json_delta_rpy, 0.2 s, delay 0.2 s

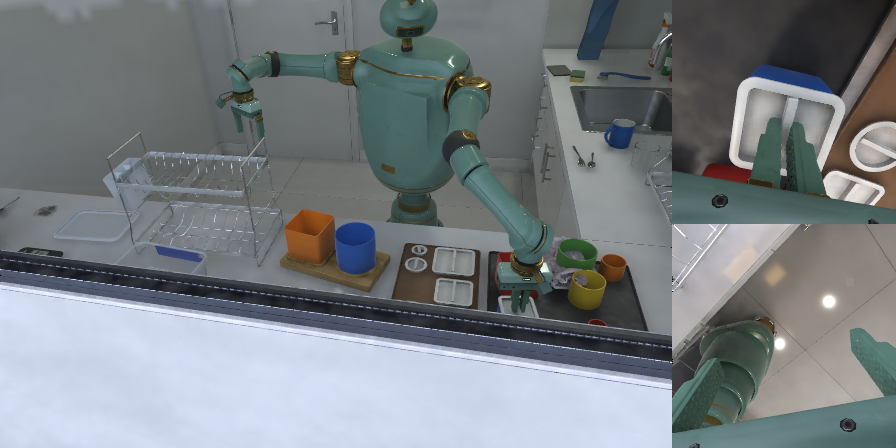R 419 -386 261, 0 0 -100, 0 -100 0, 110. L 438 642 103, 0 0 -100, 64 -77 -1, 7. Base. Camera 1330 998 994, -55 -60 -57, -70 71 -7

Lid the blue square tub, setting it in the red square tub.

{"left": {"position": {"x": -9.8, "y": -4.0, "z": 33.8}, "rotation": {"roll": 0.0, "pitch": -0.1, "yaw": 0.4}, "grip": 0.00}}
